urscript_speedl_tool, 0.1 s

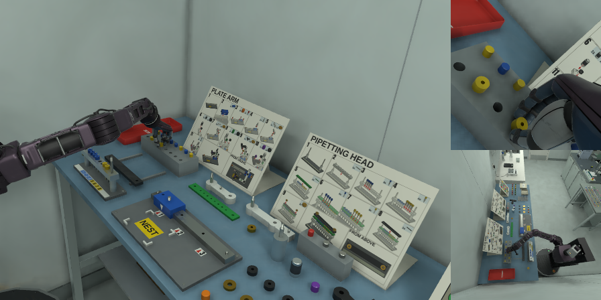R -203 727 1450, 0 100 0, 67 0 74, 11, tips 13 26 105, 20 50 106, 5 50 105, -8 34 55, -18 33 50. Base. Camera 800, 3 45 89, 100 -7 0

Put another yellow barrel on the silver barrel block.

speedl(in_tool([0.000, 0.001, -0.069, 0.00, 0.00, 0.00]), a=5)
rq_move(255)
set_thumb([0.001, 0.011, -0.003])
set_index([0.000, 0.000, 0.000])
set_middle([0.000, 0.000, 0.000])
set_ring([0.000, 0.000, 0.000])
set_little([0.000, 0.000, 0.000])
set_base([0.000, 0.000, 0.00])
